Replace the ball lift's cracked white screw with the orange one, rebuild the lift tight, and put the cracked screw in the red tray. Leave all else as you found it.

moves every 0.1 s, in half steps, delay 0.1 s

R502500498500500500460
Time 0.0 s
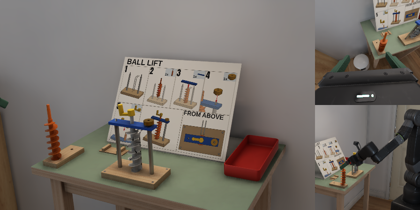C518 R380580525551565556573501432110e378496420

R514492497500508502460
R534482492500518502460
R561480489498530502500
R587482483498540504460
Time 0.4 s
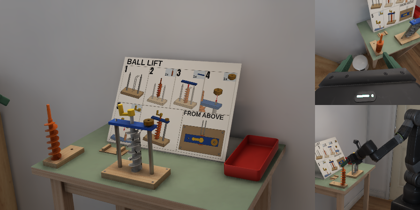C518 R385578524556566551566502425082e378496419

R603486482498544506464
R607486480500544504500
R609490480500544504500
R609492478498546504500
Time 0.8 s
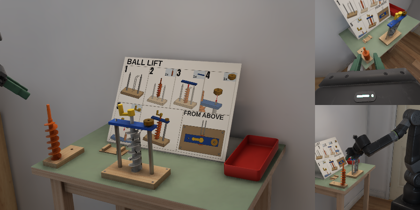C518 R407575521566569530539504408036e381496421

R609494478498546504500
R607494480498544504500
R607494480498544504500
R605496478498544502500
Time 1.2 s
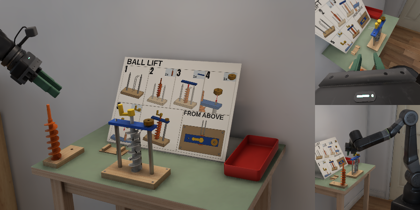C518 R431574516569572506506503400036e384497427

R605496478498544502500
R605494480498542504500
R601494481498542504500
R597496481500540502500
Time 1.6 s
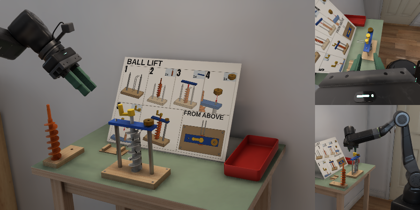C518 R454573512565574483473501404036e391500437

R579496484500534502500
R555496487498524502500
R532496492500514500500
hold
